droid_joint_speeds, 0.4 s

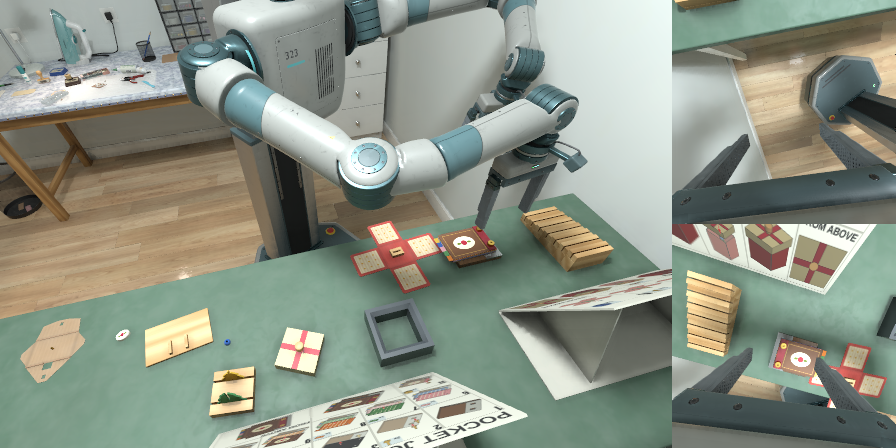R joints 79 -2 -73 69 -107 101 89, 653 104 140, 0 0 -100, -38 -93 0, 114. L joints 107 62 -120 120 98 -83 21, 446 375 112, -22 5 -97, -54 -84 8, 128. Torso joints 700. Base. Camera 804 -549 707, -52 46 -72, 70 71 -4

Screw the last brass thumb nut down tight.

[0.15, 0.02, -0.13, -0.01, 0.19, -0.07, 0.03, 0.00, 0.00, 0.00, 0.00, 0.00, 0.00, 0.00, 0.00, 0.00, -0.001, 0.000, 0.000, 0.000]
